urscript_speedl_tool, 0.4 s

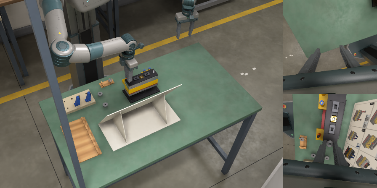R -45 1342 1240, 0 100 0, 48 0 -88, 23. L 289 1319 1582, 0 100 0, -96 0 -29, 68. Base. Camera 1506, 1 77 64, 100 -2 0

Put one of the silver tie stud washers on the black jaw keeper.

speedl(in_tool([0.002, -0.001, 0.011, 0.00, 0.00, 0.01]), a=5) # right
rq_move(255) # right
speedl(in_tool([0.000, 0.000, 0.000, 0.00, 0.00, 0.00]), a=5) # left
rq_move(120) # left
set_base([0.000, 0.000, 0.000])
